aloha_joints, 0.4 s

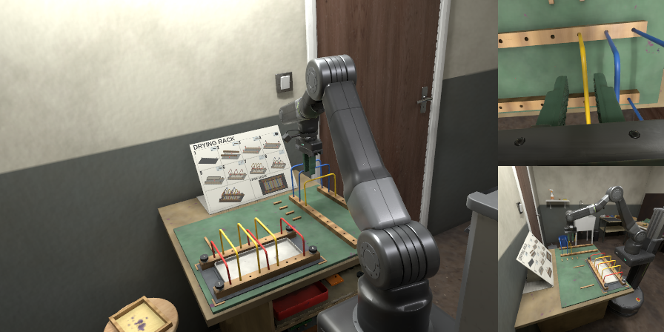R joints 11 49 59 0 72 78, 656 -186 174, 0 0 -100, 100 0 0, 26. Torso joints 459. Base. Camera -362 469 690, 86 -35 -37, -41 -91 -10
[0.198, 0.858, 1.028, 0.001, 1.255, 1.370, 0.23, 0.459, 0.000, 0.000, 0.000]

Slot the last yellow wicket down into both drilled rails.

[0.194, 0.895, 1.073, -0.010, 1.167, 1.387, 0.23, 0.459, 0.000, 0.000, 0.000]
